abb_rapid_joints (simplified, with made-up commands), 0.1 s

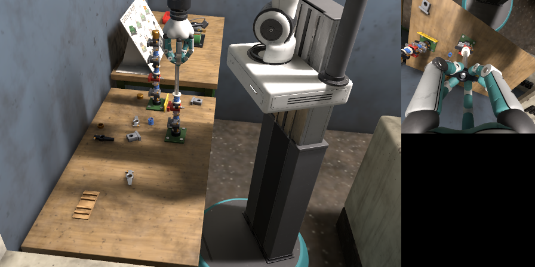R joints 36 -1 142 0 39 -79, 319 -187 353, 0 0 -100, 73 69 0, 31, tips 0 -27 146, 14 -5 146, 17 23 146, -9 12 146, -26 -8 146. Torso joints 852. Base. Camera 618 1004 937, -26 -76 -60, -96 28 6
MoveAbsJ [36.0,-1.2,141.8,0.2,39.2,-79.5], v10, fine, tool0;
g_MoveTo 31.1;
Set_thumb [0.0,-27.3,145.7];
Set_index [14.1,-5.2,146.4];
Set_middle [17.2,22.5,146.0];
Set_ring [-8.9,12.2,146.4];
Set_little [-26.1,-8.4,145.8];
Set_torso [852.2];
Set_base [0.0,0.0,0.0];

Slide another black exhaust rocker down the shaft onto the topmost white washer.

MoveAbsJ [35.9,0.9,142.2,0.2,36.7,-79.3], v100, fine, tool0;
g_MoveTo 15.9;
Set_thumb [0.0,-23.1,143.9];
Set_index [8.6,-2.1,143.2];
Set_middle [12.8,17.3,143.7];
Set_ring [-3.9,7.1,143.3];
Set_little [-19.3,-7.3,143.0];
